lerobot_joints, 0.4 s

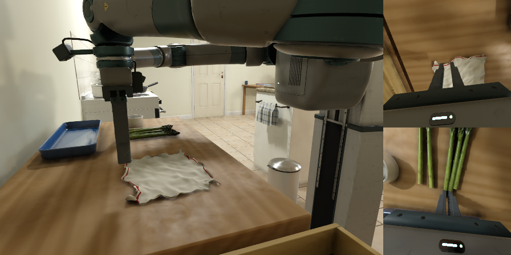R joints 89 16 -94 73 -89 86 -135, 707 -66 17, 0 0 -100, -20 98 0, 7. L joints 86 48 -81 97 88 -97 -119, 630 305 76, 0 0 -100, 20 -98 0, 21. Torso joints 676. Base. Camera 539 742 235, -10 -96 -24, -99 11 -2
{"right_j1.pos": 89.3, "right_j2.pos": 16.3, "right_j3.pos": -94.0, "right_j4.pos": 72.7, "right_j5.pos": -89.4, "right_j6.pos": 85.8, "right_j7.pos": -135.0, "right_grip.pos": 5, "left_j1.pos": 86.4, "left_j2.pos": 47.7, "left_j3.pos": -80.6, "left_j4.pos": 97.2, "left_j5.pos": 88.2, "left_j6.pos": -97.2, "left_j7.pos": -119.3, "left_grip.pos": 16, "t1.pos": 676.1, "forward.pos": 0.0, "left.pos": 0.0, "turn_left.pos": 0.0}

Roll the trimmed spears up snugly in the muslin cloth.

{"right_j1.pos": 89.4, "right_j2.pos": 17.1, "right_j3.pos": -94.0, "right_j4.pos": 74.9, "right_j5.pos": -89.4, "right_j6.pos": 85.9, "right_j7.pos": -133.7, "right_grip.pos": 7, "left_j1.pos": 86.4, "left_j2.pos": 47.7, "left_j3.pos": -80.6, "left_j4.pos": 97.2, "left_j5.pos": 88.2, "left_j6.pos": -97.2, "left_j7.pos": -119.3, "left_grip.pos": 16, "t1.pos": 676.1, "forward.pos": 0.0, "left.pos": 0.1, "turn_left.pos": 0.0}
